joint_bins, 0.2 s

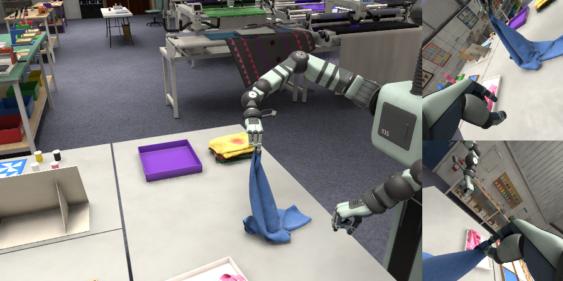R joints 122 42 44 87 0 -38 -82, 576 -123 322, 12 35 -93, 30 88 37, 0, tips 12 33 103, 15 45 104, 5 38 52, -8 36 47. L joints 106 71 74 125 47 10 -73, 467 217 222, 7 -5 -100, -83 56 -9, 13, tips 13 -21 104, 13 -58 105, 6 -36 62, -8 -34 55. Torso joints 798. Base. Camera 1043 870 893, -26 -86 -44, -95 30 -3

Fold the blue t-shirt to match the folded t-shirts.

123 126 125 126 128 140 130 0 128 128 128 128 128 128 128 128 128 128 128 128 128 128 128 128 128 128 128 42 128 128 128 128 128 128 128 128 128 128 128 128 128 128 128 128
